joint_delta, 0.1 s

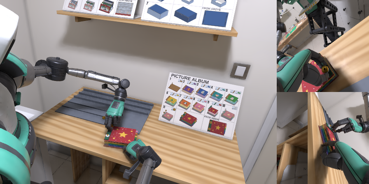R joints 47 16 -63 72 87 -45 -84, 495 101 0, 32 30 -90, -27 94 22, 0, tips 33 78 94, 29 110 121, 6 40 64, -10 37 59, -22 37 54. L joints 75 52 -86 71 116 -94 -119, 445 290 63, -2 -1 -100, 71 71 -2, 22, tips 16 -28 124, 24 -66 126, 6 -63 125, -10 -43 56, -22 -41 51. Torso joints 297. Base. Camera 171 -475 679, 42 78 -45, 89 -44 8

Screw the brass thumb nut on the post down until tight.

R500499499498498501501500t500500500i500498500m500500500r500500500l500500500 L458601531597547668700510t500505500i500495500m500493500r500502505l500502505 B500500500
